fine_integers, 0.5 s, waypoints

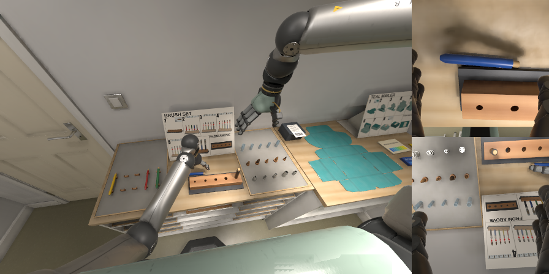R 494 -268 377, 0 0 -100, 0 100 0, 126, tips 0 -75 145, 23 74 147, 0 74 147, -23 74 147. L 512 1 67, 2 0 -100, -7 -100 0, 126, tips 0 80 143, 23 -78 145, 0 -78 145, -23 -78 145. Base. Head -8 48. Camera 133 -13 750, 66 -9 -75, -14 -99 0
49386,-26786,37700,-8,-31397,-15,12610,0,-7530,14509,2303,7362,14674,0,7362,14674,-2303,7362,14674,51163,120,6662,-31390,1119,-309,12610,0,7990,14283,2303,-7818,14499,0,-7814,14488,-2303,-7816,14477,0,0,0,-1403,8387

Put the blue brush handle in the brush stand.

49391,-26807,37699,-8,-31406,-6,12610,0,-7528,14510,2303,7360,14675,0,7360,14675,-2303,7360,14675,51217,57,1690,-31351,1258,-132,12610,0,7915,14322,2303,-7807,14507,0,-7732,14512,-2303,-7766,14488,0,5,0,-1401,8387
